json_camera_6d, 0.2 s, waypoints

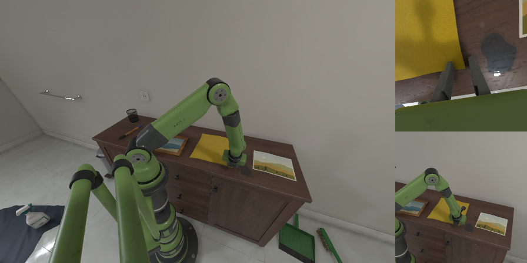R 198 199 760, 11 58 80, 94 19 -27, 32. Camera 604, 0 -82 -57
{"arm": {"position": [0.198, 0.199, 0.760], "rotation": [0.312, -0.789, 0.529, 0.944, 0.193, -0.268], "gripper": 0.032}}

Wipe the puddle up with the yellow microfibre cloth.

{"arm": {"position": [0.198, 0.201, 0.762], "rotation": [0.304, -0.791, 0.531, 0.947, 0.188, -0.261], "gripper": 0.016}}
